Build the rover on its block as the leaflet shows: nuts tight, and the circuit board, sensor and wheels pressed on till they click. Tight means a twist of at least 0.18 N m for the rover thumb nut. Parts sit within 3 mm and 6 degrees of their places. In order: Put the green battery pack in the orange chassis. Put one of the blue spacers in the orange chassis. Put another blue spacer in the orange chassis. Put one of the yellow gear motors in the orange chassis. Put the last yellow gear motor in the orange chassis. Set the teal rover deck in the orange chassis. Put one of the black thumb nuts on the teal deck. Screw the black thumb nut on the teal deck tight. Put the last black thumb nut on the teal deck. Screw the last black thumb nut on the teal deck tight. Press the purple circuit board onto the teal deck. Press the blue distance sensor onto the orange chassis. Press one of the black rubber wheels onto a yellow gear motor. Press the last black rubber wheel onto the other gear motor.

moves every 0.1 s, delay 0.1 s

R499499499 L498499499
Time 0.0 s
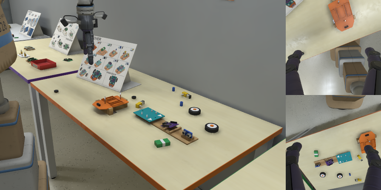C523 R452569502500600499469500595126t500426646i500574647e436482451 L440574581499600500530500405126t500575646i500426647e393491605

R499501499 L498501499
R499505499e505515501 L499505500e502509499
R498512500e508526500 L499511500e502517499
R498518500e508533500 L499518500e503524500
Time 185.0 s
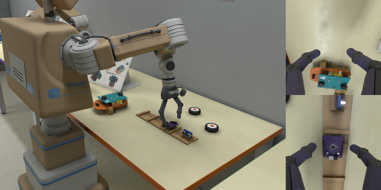C523 R535645520512598485422500437069t500456646i500543647e527546486 L431631607510599490567500575054t500536646i500465646e386535642

R500510497t500512500i500488500
hold
Rt500512500i500488500
Rt500504499i500493499
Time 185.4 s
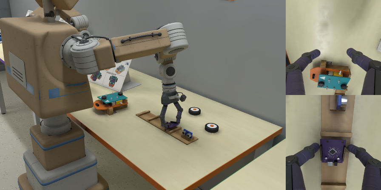C523 R535649519512598485422500437052t500465646i500535647e527549486 L431631607510599490567500575054t500536646i500465646e386535642

Rt500516495i500476493
Rt500528490i500459483
Rt500533487i500453478
hold
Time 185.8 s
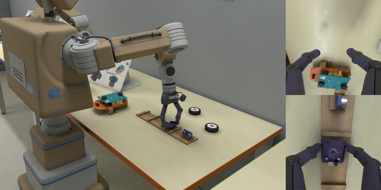C523 R535649519512598485422500437047t500468646i500532646e527549486 L431631607510599490567500575054t500536646i500465646e386535642

R499492500t500534487i500452477
R498479501t500533487
R491468505502501501500
R481463512503501502500
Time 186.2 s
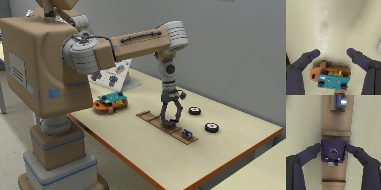C523 R535645520512598486423500437046t500469645i500532646e527547485 L431631607510599490567500575054t500536646i500465646e386535642

R470467521504501503500e491479510
R459478529504502503500e486479522
R453489534504502504500e486488528 L499499500
R450494536504502504500e486497531
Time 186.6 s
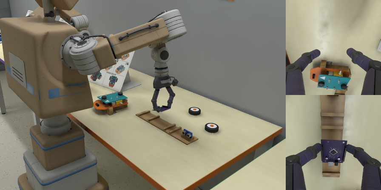C523 R523633528509599491421501438046t500469645i500532646e524538488 L431631607510599490567500575054t500536646i500465646e386535642

R451497535505502504500e487504530
R452498534505501504500e486505529
R451497534505501504500e483504530
R452498533504502504500e481505530
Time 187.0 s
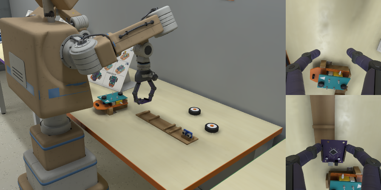C523 R502631545504600497420501440046t500469645i500532646e517537501 L431631607510599490567500575054t500536646i500465646e386535642

R452498533505502504500e480506529
R451497534505501504500e477506529
R454497532505501504500e476506527
R458497529504501504500
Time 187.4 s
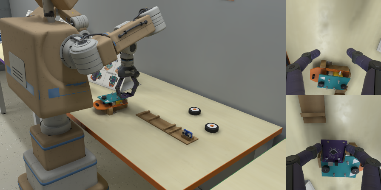C523 R484631558499600502418501442046t500469645i500532646e508539514 L431631607510599490567500575054t500536646i500465646e386535642

R467500523504501503500
R480506513
R491508506502501501500
R497504501
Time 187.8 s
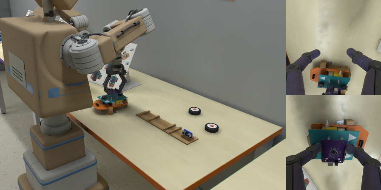C523 R468632570495600507418500443046t500469645i500532646e500542522 L430631607510599490567500575054t500536646i500465646e386535642

hold
hold
hold
hold
hold
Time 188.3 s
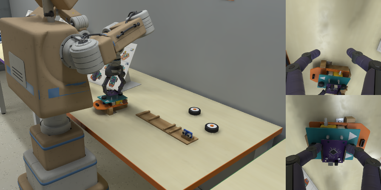C523 R467633571494599508417500444046t500469645i500532646e500543522 L431631607510599490567500575054t500536646i500465646e386535642

R501498498
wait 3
R500500498
R501503498501499501500
R501505498502498502500
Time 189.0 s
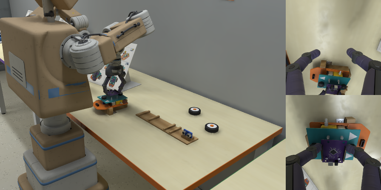C523 R467633570494599508417500444046t500469645i500532646e500543522 L431631607510599490567500575054t500536646i500465646e386535642

R500505498503498502500
R500504498
R500504499
R500505499
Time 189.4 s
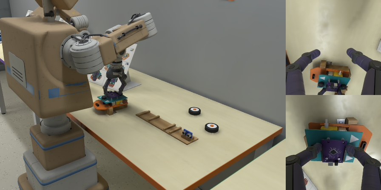C523 R468636570492599511418500442046t500469645i500532646e502545521 L431631607510599490567500575054t500536646i500465646e386535642

R500505499
R500504499
R500504498
R500499499
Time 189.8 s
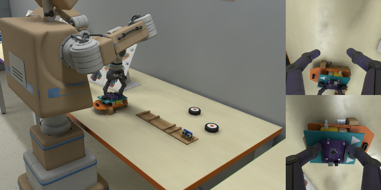C523 R468637571492599511418500442046t500469645i500532646e502546521 L430631607511599490567500575054t500536646i500465646e386535642

hold
R500499498
R500499498
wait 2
Rt500530489i500455480
Rt500514497i500478495
Rt500499500i500500501
Rt500498500i500502500
Rt500496500i500504500
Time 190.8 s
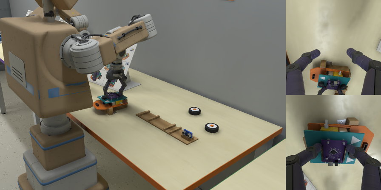C523 R468637571492599511418500442048t500468646i500533647e502546521 L431631607510599490567500575054t500536646i500465646e386535642

hold
hold
hold
hold
R502490496500501500500
